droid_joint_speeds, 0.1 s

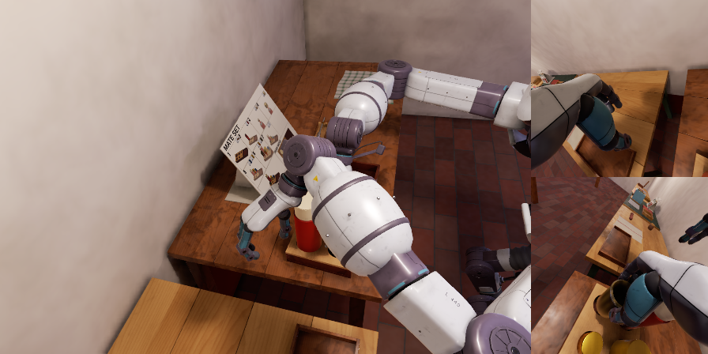R joints 127 21 -80 103 95 -63 -3, 640 195 177, -1 0 -100, 9 100 -1, 51, tips 21 22 153, 31 94 155, 6 93 155. L joints 148 60 -91 102 67 -102 80, 776 407 313, 0 0 -100, -70 -72 0, 64, tips 22 -16 153, 30 -100 155, 5 -100 155. Torso joints 281. Base. Camera 525 887 1027, 31 -66 -69, -94 -31 -13

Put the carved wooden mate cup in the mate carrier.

[-0.14, -0.09, -0.06, -0.04, -0.15, 0.10, -0.02, 0.70, 0.000, 0.000, 0.000, 0.000, 0.000, 0.000, 0.000, 0.000, 0.000, 0.00, 0.00, 0.00, 0.00, 0.00, 0.00, 0.00, 0.46, 0.000, 0.000, 0.000, 0.000, 0.000, 0.000, 0.000, 0.000, 0.000, 0.000, 0.000, 0.000, 0.00]
